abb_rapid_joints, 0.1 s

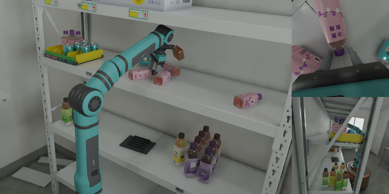R joints 19 -6 77 17 105 26, 556 -106 547, 13 25 -96, 62 73 28, 51. Base. Camera -874 -625 1043, 85 33 -40, 38 -92 5
MoveAbsJ [19.2,-5.8,77.1,17.0,105.2,25.9], vmax, fine, tool0;
g_MoveTo 50.7;
Set_base [0.0,0.0,0.0];

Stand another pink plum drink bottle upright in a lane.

MoveAbsJ [18.4,-6.0,78.6,15.9,104.6,26.2], vmax, fine, tool0;
